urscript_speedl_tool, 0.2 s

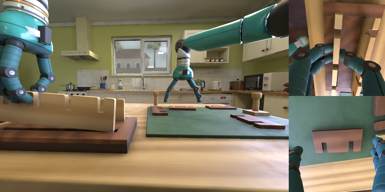R 174 53 512, 0 100 0, -99 0 15, 126, tips 0 -75 145, 12 74 147, -12 74 147. L -231 15 222, -4 100 -3, 5 4 100, 3, tips 0 10 144, 12 -11 146, -12 -11 146. Base. Head -21 4. Camera 109, 0 8 100, 100 0 0

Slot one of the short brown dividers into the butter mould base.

speedl(in_tool([0.000, 0.000, 0.002, -0.02, 0.00, 0.00]), a=5) # right
rq_move(0) # right
set_thumb([0.000, 0.000, 0.000]) # right
set_index([0.000, 0.000, 0.000]) # right
set_middle([0.000, 0.000, 0.000]) # right
speedl(in_tool([0.003, -0.004, 0.001, 0.00, 0.00, 0.00]), a=5) # left
rq_move(255) # left
set_thumb([0.000, 0.000, 0.000]) # left
set_index([0.000, 0.000, 0.000]) # left
set_middle([0.000, 0.000, 0.000]) # left
set_base([0.000, 0.000, 0.00])
set_head([0.00, 0.00])
